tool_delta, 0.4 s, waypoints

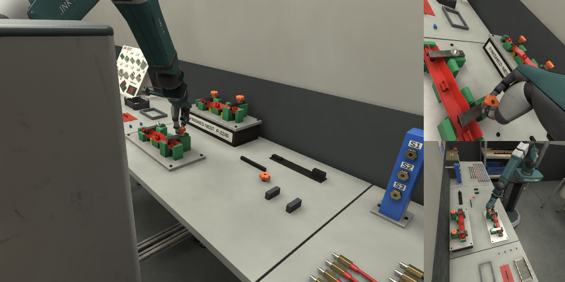R -100 359 885, -7 100 2, 37 0 93, 11, tips 16 29 124, 15 66 125, 6 45 63. Base. Camera 445, 1 42 91, 100 -3 0

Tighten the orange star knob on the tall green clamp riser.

R499500498499505507489t510531487i505471488m500500500 B500500500
